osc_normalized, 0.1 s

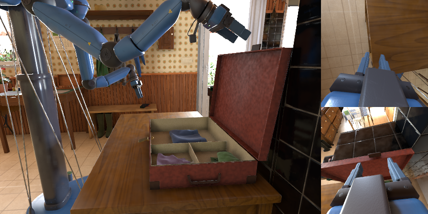R 813 -387 468, 85 1 -53, 1 -100 0, 75. L 421 345 135, 30 -19 -94, -26 -96 11, 31. Base. Camera 505 -1019 388, 5 97 -24, 100 -6 -2

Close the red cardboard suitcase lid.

[0.048, -0.002, -0.030, 0.000, 0.000, 0.000, -0.60, 0.000, 0.000, 0.000, 0.000, 0.000, 0.000, 0.33, 0.000, 0.000, 0.000]
